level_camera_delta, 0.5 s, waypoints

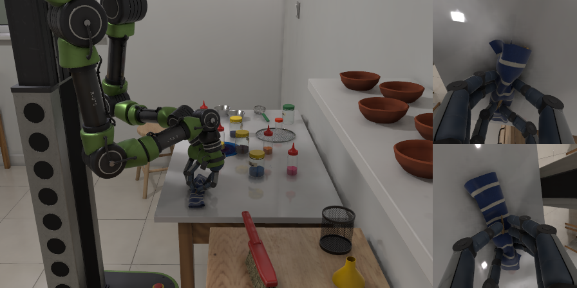R -71 694 1349, -42 91 1, -88 -41 22, 8, tips 0 -12 144, 12 13 146, -12 13 146. L -66 710 1409, -7 98 -18, 100 7 0, 25, tips 0 21 144, 12 -21 146, -12 -21 146. Base. Camera 728, 0 37 93, 100 1 0

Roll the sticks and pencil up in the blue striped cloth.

R500509501500500500505t500497501i500501501m500502501 L500501500500500500499t500500500i500500500 B500500500
